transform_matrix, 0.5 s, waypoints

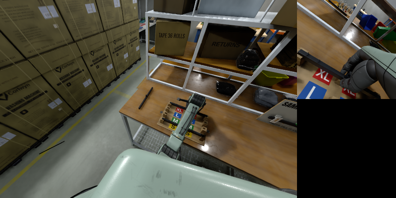R -125 -639 67, 1 -1 -100, -27 -96 0, 11, tips 18 38 149, 31 67 151, 8 69 150, -14 52 67. Base. Head -75 48. Camera 51 -77 725, 18 -65 -74, -96 -26 0
matrix: 0.962 -0.274 0.011 -0.125 -0.274 -0.962 -0.008 -0.639 0.013 0.005 -1.000 0.067; gripper: 0.011; thumb: 0.018 0.038 0.149; index: 0.031 0.067 0.151; middle: 0.008 0.069 0.150; ring: -0.014 0.052 0.067
base: 0.000 0.000 0.000
head: -1.304 0.834

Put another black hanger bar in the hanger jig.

matrix: 0.962 -0.274 -0.001 -0.121 -0.274 -0.962 -0.009 -0.638 0.002 0.009 -1.000 0.094; gripper: 0.032; thumb: 0.019 0.030 0.148; index: 0.031 0.081 0.150; middle: 0.008 0.081 0.150; ring: -0.013 0.049 0.078
